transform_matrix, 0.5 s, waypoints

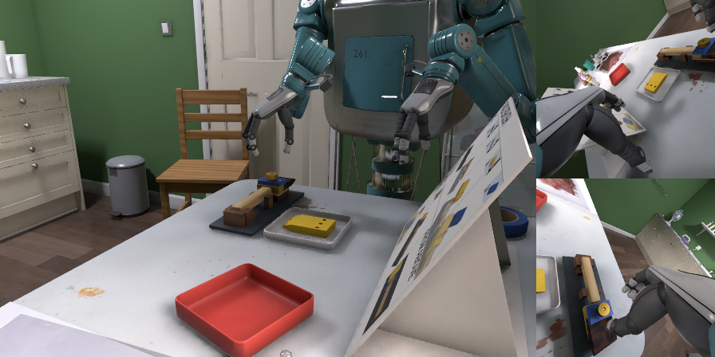R 488 -57 869, -1 0 -100, 80 -60 0, 56, tips 15 12 125, 21 83 126, 4 83 125. L 388 232 891, 0 0 -100, -100 0 0, 96, tips 15 12 123, 21 -106 124, 4 -106 125. Base. Camera 1188 586 1098, -70 -65 -30, -68 73 -2
right matrix: 0.603 0.798 -0.006 0.488 0.798 -0.603 -0.002 -0.057 -0.006 -0.004 -1.000 0.869; gripper: 0.056; thumb: 0.015 0.012 0.125; index: 0.021 0.083 0.126; middle: 0.004 0.083 0.125
left matrix: 0.000 -1.000 0.000 0.388 -1.000 0.000 0.001 0.232 -0.001 0.000 -1.000 0.891; gripper: 0.096; thumb: 0.015 0.012 0.123; index: 0.021 -0.106 0.124; middle: 0.004 -0.106 0.125
base: 0.000 0.000 0.000

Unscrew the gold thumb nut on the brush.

right matrix: 0.707 0.707 -0.001 0.494 0.707 -0.707 0.003 -0.050 0.002 -0.003 -1.000 0.852; gripper: 0.035; thumb: 0.016 0.029 0.123; index: 0.021 0.069 0.125; middle: 0.004 0.073 0.124
left matrix: 0.000 -1.000 0.000 0.388 -1.000 0.000 0.000 0.232 0.000 0.000 -1.000 0.891
